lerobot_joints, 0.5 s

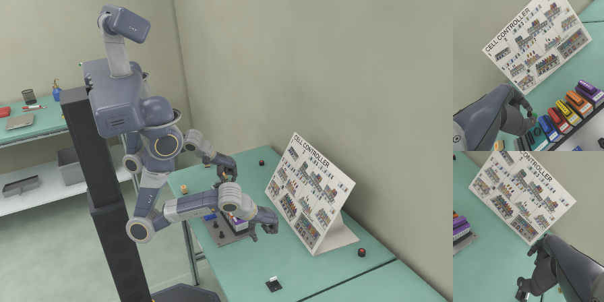R joints -1 -17 37 122 33 -78 -36, 329 -319 142, 0 0 -100, 100 8 0, 31, tips 15 15 124, 15 79 125, 6 43 74, -10 41 66, -21 39 60. L joints -36 -8 -8 117 -22 -77 33, 348 24 141, 2 -1 -100, -99 15 -2, 2, tips 15 -35 124, 16 -59 125, 7 -45 62, -10 -43 56, -22 -42 51. Torso joints 681. Base. Camera -68 -1171 986, 29 82 -49, 92 -38 -9
{"right_j1.pos": -0.6, "right_j2.pos": -17.1, "right_j3.pos": 37.0, "right_j4.pos": 121.9, "right_j5.pos": 32.5, "right_j6.pos": -77.7, "right_j7.pos": -35.6, "right_grip.pos": 33, "right_thumb_x.pos": 15.0, "right_thumb_y.pos": 14.7, "right_thumb_z.pos": 124.0, "right_index_x.pos": 14.8, "right_index_y.pos": 79.0, "right_index_z.pos": 125.5, "right_middle_x.pos": 6.4, "right_middle_y.pos": 43.2, "right_middle_z.pos": 73.8, "right_ring_x.pos": -10.0, "right_ring_y.pos": 40.6, "right_ring_z.pos": 66.3, "right_little_x.pos": -21.5, "right_little_y.pos": 39.3, "right_little_z.pos": 59.6, "left_j1.pos": -35.7, "left_j2.pos": -8.0, "left_j3.pos": -8.0, "left_j4.pos": 117.4, "left_j5.pos": -21.8, "left_j6.pos": -77.3, "left_j7.pos": 33.3, "left_grip.pos": 2, "left_thumb_x.pos": 15.2, "left_thumb_y.pos": -34.6, "left_thumb_z.pos": 124.1, "left_index_x.pos": 16.2, "left_index_y.pos": -58.5, "left_index_z.pos": 124.9, "left_middle_x.pos": 6.7, "left_middle_y.pos": -45.0, "left_middle_z.pos": 62.5, "left_ring_x.pos": -10.1, "left_ring_y.pos": -43.2, "left_ring_z.pos": 55.7, "left_little_x.pos": -22.1, "left_little_y.pos": -42.4, "left_little_z.pos": 50.7, "t1.pos": 680.5, "forward.pos": 0.0, "left.pos": 0.0, "turn_left.pos": 0.0}

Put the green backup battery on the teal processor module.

{"right_j1.pos": -0.5, "right_j2.pos": -17.1, "right_j3.pos": 37.0, "right_j4.pos": 122.0, "right_j5.pos": 32.5, "right_j6.pos": -77.7, "right_j7.pos": -35.5, "right_grip.pos": 33, "right_thumb_x.pos": 14.9, "right_thumb_y.pos": 14.8, "right_thumb_z.pos": 124.0, "right_index_x.pos": 14.8, "right_index_y.pos": 79.0, "right_index_z.pos": 125.5, "right_middle_x.pos": 6.4, "right_middle_y.pos": 43.2, "right_middle_z.pos": 73.5, "right_ring_x.pos": -10.0, "right_ring_y.pos": 40.6, "right_ring_z.pos": 65.8, "right_little_x.pos": -21.2, "right_little_y.pos": 39.3, "right_little_z.pos": 59.7, "left_j1.pos": -36.6, "left_j2.pos": -17.2, "left_j3.pos": -3.6, "left_j4.pos": 117.4, "left_j5.pos": -21.2, "left_j6.pos": -67.4, "left_j7.pos": 33.3, "left_grip.pos": 0, "left_thumb_x.pos": 16.6, "left_thumb_y.pos": -46.9, "left_thumb_z.pos": 119.8, "left_index_x.pos": 18.0, "left_index_y.pos": -46.3, "left_index_z.pos": 120.6, "left_middle_x.pos": 6.6, "left_middle_y.pos": -45.2, "left_middle_z.pos": 63.1, "left_ring_x.pos": -10.4, "left_ring_y.pos": -42.6, "left_ring_z.pos": 56.0, "left_little_x.pos": -21.6, "left_little_y.pos": -41.9, "left_little_z.pos": 51.0, "t1.pos": 680.2, "forward.pos": 0.0, "left.pos": 0.0, "turn_left.pos": 0.0}
